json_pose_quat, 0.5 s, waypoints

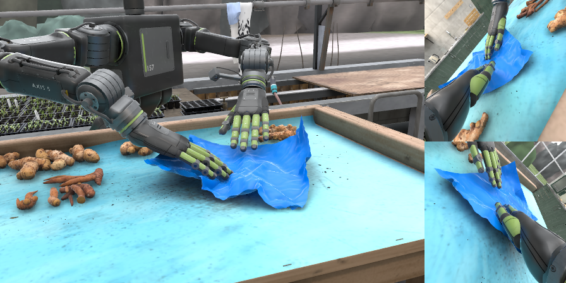R 447 -438 884, 5 2 -100, 87 49 5, 29, tips 55 104 74, 27 143 97, 5 154 102, -17 144 98, -40 123 85. L 496 -222 899, 5 -13 -99, -30 95 -14, 29, tips 55 -104 74, 26 -142 99, 4 -154 102, -17 -143 100, -39 -123 85. Camera 843 -971 1181, -48 82 -31, 87 49 -5
{"right": {"position": [0.447, -0.438, 0.884], "rotation": [0.015, 0.505, 0.863, 0.021], "gripper": 0.029, "thumb": [0.055, 0.104, 0.074], "index": [0.027, 0.143, 0.097], "middle": [0.005, 0.154, 0.102], "ring": [-0.017, 0.144, 0.098], "little": [-0.040, 0.123, 0.085]}, "left": {"position": [0.496, -0.222, 0.899], "rotation": [0.013, -0.150, 0.986, -0.067], "gripper": 0.029, "thumb": [0.055, -0.104, 0.074], "index": [0.026, -0.142, 0.099], "middle": [0.004, -0.154, 0.102], "ring": [-0.017, -0.143, 0.100], "little": [-0.039, -0.123, 0.085]}}

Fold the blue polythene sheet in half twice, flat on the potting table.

{"right": {"position": [0.445, -0.437, 0.881], "rotation": [0.008, 0.501, 0.865, 0.013], "gripper": 0.027, "thumb": [0.056, 0.104, 0.074], "middle": [0.007, 0.148, 0.107]}, "left": {"position": [0.496, -0.222, 0.865], "rotation": [0.014, -0.151, 0.986, -0.067], "gripper": 0.030, "thumb": [0.055, -0.103, 0.075], "index": [0.026, -0.145, 0.095], "ring": [-0.017, -0.143, 0.099], "little": [-0.039, -0.122, 0.086]}}
